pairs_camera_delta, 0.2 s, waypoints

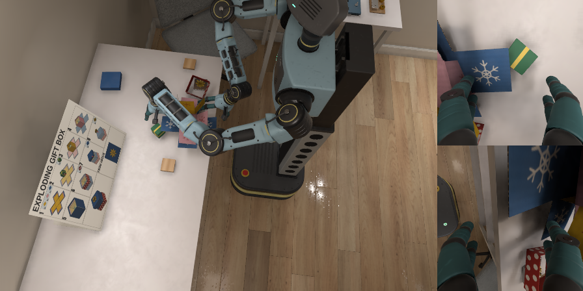R -26 -158 1468, -52 27 81, -85 -28 -45, 112, tips 19 -66 131, 19 66 131, -19 66 131, -19 -66 131. L -241 -125 1397, -2 37 93, -99 -11 2, 112, tips 18 66 131, 19 -66 131, -19 -66 131, -19 66 131. Base. Camera 2118, 2 -37 -93

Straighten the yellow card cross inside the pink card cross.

R: position x=+3 y=+3 z=-2 index index_x=+0 index_y=+0 index_z=+0 middle middle_x=+0 middle_y=+0 middle_z=+0 ring ring_x=+0 ring_y=+0 ring_z=+0 | L: position x=+4 y=+2 z=-1 thumb thumb_x=+0 thumb_y=+0 thumb_z=+0 index index_x=+0 index_y=+0 index_z=+1 middle middle_x=+0 middle_y=-1 middle_z=-1 ring ring_x=+0 ring_y=-1 ring_z=-1 | base forward=+0 left=+0 turn_left=+0.0
